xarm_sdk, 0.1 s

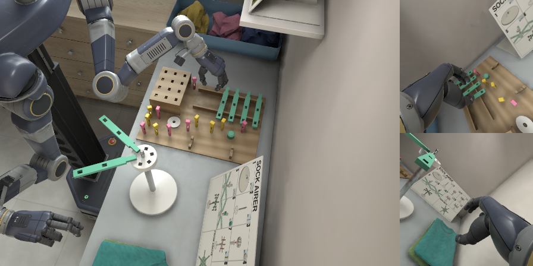R 255 -476 1046, 59 -2 -81, 79 21 57, 70, tips 15 4 125, 24 89 126, 6 89 125, -10 40 66, -21 39 60. L 509 138 1035, 0 -1 -100, -99 10 0, 34, tips 15 -22 124, 23 -71 126, 6 -72 126, -10 -40 66, -21 -39 59. Base. Camera 623 -575 1893, -10 50 -86, 97 25 3
right.set_servo_cartesian([255.1, -475.7, 1045.6, 144.9, 8.1, 99.1])
right.set_gripper_position(622)
right.move_thumb(14.9, 3.9, 124.6)
right.move_index(23.8, 89.2, 125.5)
right.move_middle(6.3, 89.1, 125.4)
right.move_ring(-9.8, 40.4, 66.3)
right.move_little(-21.0, 38.8, 59.9)
left.set_servo_cartesian([509.0, 138.1, 1035.3, -179.9, -0.4, -95.9])
left.set_gripper_position(303)
left.move_thumb(15.0, -22.0, 124.1)
left.move_index(23.1, -70.8, 125.5)
left.move_middle(6.0, -71.6, 125.8)
left.move_ring(-9.6, -40.0, 65.9)
left.move_little(-21.3, -38.7, 59.2)
base.move(0.0, 0.0, 0.0)

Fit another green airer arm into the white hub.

right.set_servo_cartesian([255.2, -475.7, 1045.8, 144.9, 8.1, 99.1])
right.set_gripper_position(626)
right.move_index(23.9, 89.3, 125.5)
right.move_middle(6.3, 89.2, 125.5)
right.move_ring(-9.8, 40.5, 66.3)
right.move_little(-20.8, 38.7, 59.9)
left.set_servo_cartesian([525.6, 172.1, 1002.6, -180.0, -0.3, -92.9])
left.move_thumb(14.8, -21.8, 124.1)
left.move_index(22.7, -71.3, 125.5)
left.move_middle(5.6, -71.6, 125.7)
left.move_ring(-9.6, -40.4, 65.9)
left.move_little(-20.5, -38.8, 59.0)
base.move(-0.1, 0.0, 0.0)
